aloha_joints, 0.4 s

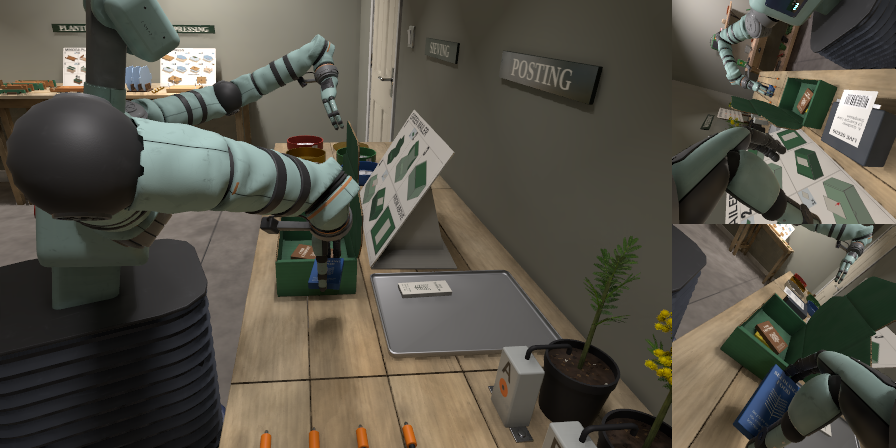R joints 58 126 -55 135 147 -42 -35, 369 -312 939, 1 -1 -100, 55 83 0, 76, tips 13 -5 105, 18 84 106, 3 84 105. L joints 94 52 -41 58 152 -116 -52, 628 175 1062, 35 -19 -92, 47 88 0, 74, tips 13 4 105, 18 -83 105, 3 -82 105. Torso joints 166. Base. Camera 113 -863 1318, 40 81 -44, 90 -44 1
[1.648, 0.899, -0.721, 1.018, 2.661, -2.023, -0.915, 0.92, 0.013, 0.004, 0.105, 0.018, -0.083, 0.105, 0.003, -0.082, 0.105, 1.014, 2.192, -0.962, 2.349, 2.569, -0.730, -0.615, 0.94, 0.013, -0.005, 0.105, 0.018, 0.084, 0.106, 0.003, 0.084, 0.105, 0.166, 0.000, 0.000, 0.000]

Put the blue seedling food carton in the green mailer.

[1.647, 0.901, -0.721, 1.019, 2.661, -2.023, -0.915, 0.92, 0.013, 0.004, 0.105, 0.018, -0.083, 0.106, 0.003, -0.083, 0.105, 0.993, 1.754, -0.654, 2.393, 2.065, -0.973, 0.196, 0.76, 0.014, 0.014, 0.107, 0.018, 0.072, 0.108, 0.003, 0.077, 0.105, 0.166, 0.000, 0.000, 0.000]
